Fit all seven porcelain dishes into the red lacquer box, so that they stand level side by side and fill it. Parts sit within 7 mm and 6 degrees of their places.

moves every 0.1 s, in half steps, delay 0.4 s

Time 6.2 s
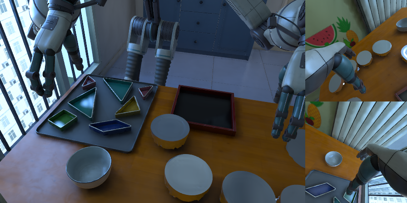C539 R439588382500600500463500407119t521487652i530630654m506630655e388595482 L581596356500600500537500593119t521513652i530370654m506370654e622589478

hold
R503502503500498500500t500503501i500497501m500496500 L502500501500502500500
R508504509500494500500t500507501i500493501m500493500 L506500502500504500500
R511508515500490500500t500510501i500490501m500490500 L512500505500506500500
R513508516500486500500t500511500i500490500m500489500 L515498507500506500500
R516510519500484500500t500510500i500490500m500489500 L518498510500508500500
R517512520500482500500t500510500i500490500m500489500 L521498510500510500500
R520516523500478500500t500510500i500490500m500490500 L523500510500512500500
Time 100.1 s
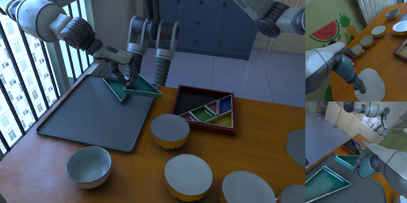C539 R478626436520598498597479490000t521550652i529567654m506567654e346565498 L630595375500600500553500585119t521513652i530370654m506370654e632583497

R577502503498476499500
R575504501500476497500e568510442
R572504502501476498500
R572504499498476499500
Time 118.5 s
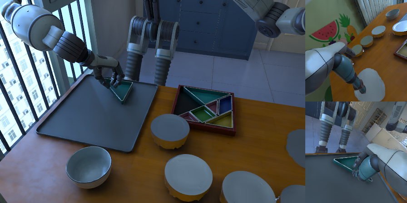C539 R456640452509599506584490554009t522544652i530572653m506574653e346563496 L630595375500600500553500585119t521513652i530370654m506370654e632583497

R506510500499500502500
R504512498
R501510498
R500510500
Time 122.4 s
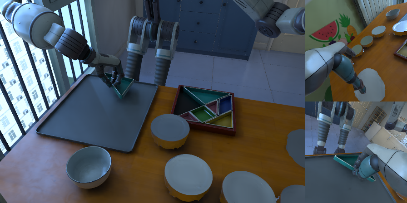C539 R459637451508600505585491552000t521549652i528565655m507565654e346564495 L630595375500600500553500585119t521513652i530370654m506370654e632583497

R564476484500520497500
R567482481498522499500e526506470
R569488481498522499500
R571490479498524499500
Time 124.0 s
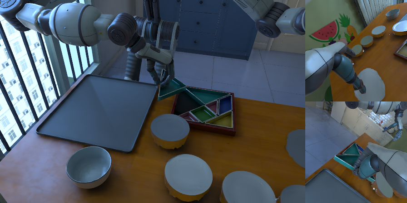C539 R511626437509600500599491492000t521549652i528566655m507565654e372572472 L630595375500600500553500585119t521513652i530370654m506370654e632583497

R535522490
R525524492
R517524496
R510520498
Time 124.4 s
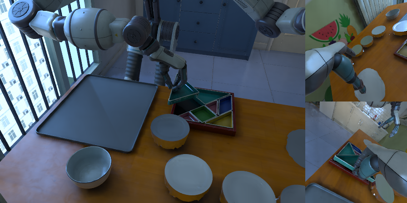C539 R523628433509600499597491480000t522549652i528566655m507565654e382578469 L630595375500600500553500585119t521513652i530370654m506370654e632583497

R503512500
R500504500
hold
R500498500498500499500
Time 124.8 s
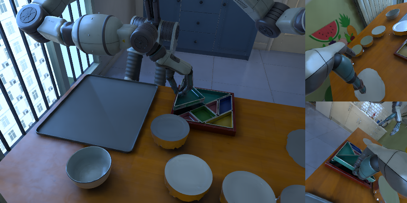C539 R528633432509600498597491478000t522549652i528566655m507565654e388583469 L630595375500600500553500585119t521513652i530370654m506370654e632583497

hold
hold
hold
R499500502
R497502500500498500500
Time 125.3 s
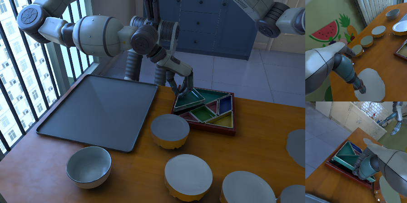C539 R528634432509600498597490478000t522549652i528566655m507565654e389583469 L630595375500600500553500585119t521513652i530370654m506370654e632583497

R497502500500496500500
R498500499500496500500
R498504499
R500508500
R500510500
R500508500
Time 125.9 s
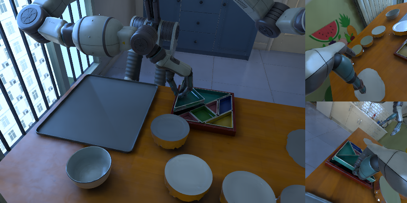C539 R528634432509600498597490479000t522549652i528566655m507565654e389583469 L630595375500600500553500585119t521513652i530370654m506370654e632583497

R500508500
R500508500e500496497
R500508500
R500506500
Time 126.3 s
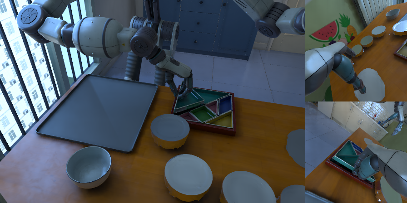C539 R528636432509600498597491480000t522549652i528566655m507565654e389583470 L630595375500600500553500585119t521513652i530370654m506370654e632583497

hold
R500500500
hold
Rt503531486i500477489
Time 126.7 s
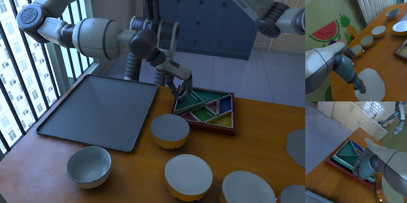C539 R528638431509600498598491480000t522549652i528566655m507565654e389583469 L630595375500600500553500585119t521513652i530370654m506370654e632583497

hold
R500500500
R500502500501498498500i498479490
R502502501503498500500
R502502501
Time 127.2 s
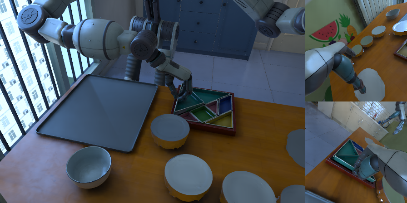C539 R528638432509600498597491480000t522549652i529565655m507565654e389583470 L630595375500600500553500585119t521513652i530370654m506370654e632583497

R500502500i502476488
R500504500
hold
R500502500
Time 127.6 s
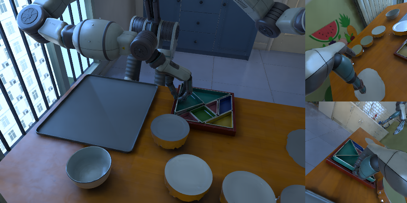C539 R528639432509600499598491481000t521549652i527566654m507566654e389583469 L630595375500600500553500585119t521513652i530370654m506370654e632583497

Rt504531486i500477489
R500502500
R500504500
R500504500i498479490
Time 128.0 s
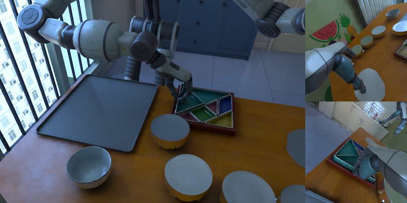C539 R528640432509600499598491481000t521549652i528565654m507566655e389584469 L630595375500600500553500585119t521513652i530370654m506370654e632583497

R500498500
hold
Rt504531486i500477489
R500500500
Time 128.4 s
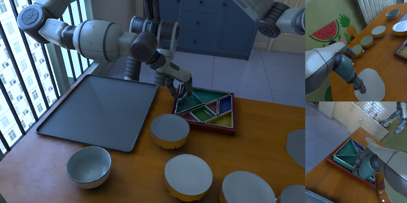C539 R528640432509600499598491480000t522549652i531565655m507566655e389584470 L630595375500600500553500585119t521513652i530370654m506370654e632583497

hold
hold
hold
hold
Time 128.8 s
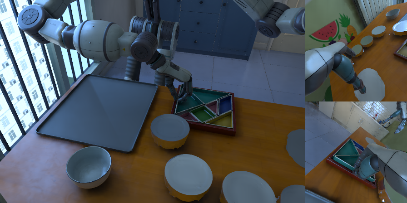C539 R528640432509600499598491481000t521549652i528565654m507566655e389584469 L630595375500600500553500585119t521513652i530370654m506370654e632583497

R503498500499502502500
hold
R502500501499502502500
R499500502
R499498502498502499500
R500498500498502499500
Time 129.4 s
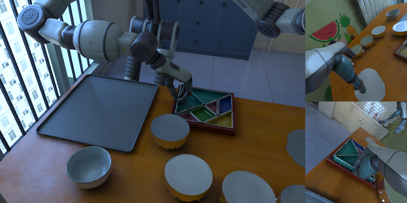C539 R528640432509600499598491480000t521549652i529565654m507566655e390584469 L630595375500600500553500585119t521513652i530370654m506370654e632583497

R502498501499502502500
hold
hold
hold
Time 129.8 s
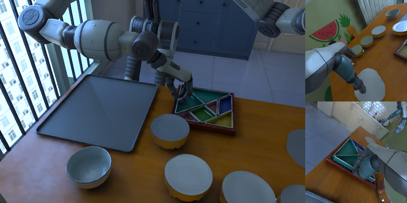C539 R528640432508600498597492479000t521549652i529565654m507566655e390584470 L630595375500600500553500585119t521513652i530370654m506370654e632583497

hold
Rt503525490i500482492m500490495
R501500498t503521492i500484494m499492496
Rt502518493i500486494
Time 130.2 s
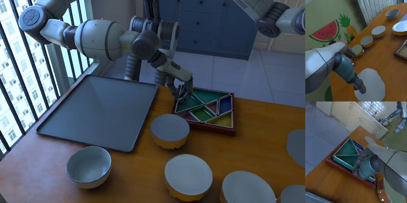C539 R528640432507600497597492478000t521549652i529565654m507566655e390585470 L630595375500600500553500585119t521513652i530370654m506370654e632583497

R502500501501502498500t502516494i500488495m500494497
R500500500t502515495m501495498
Rt502514495i499490496
Ri499490496
Rt501513495
Rt501513496
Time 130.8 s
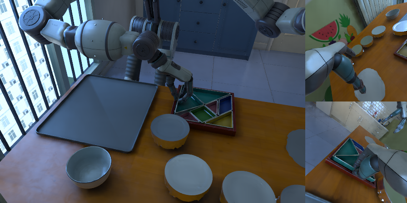C539 R529640432508600497597492478000t522548652i530566655m505566655e390585470 L630595375500600500553500585119t521513652i530370654m506370654e632583497

hold
Rt501511497i499492497m500495498
Rt500505499i500496499m500498499
Rt500500499i501500500m501500500
Rt500499500i500500499m500501500
Ri500500499
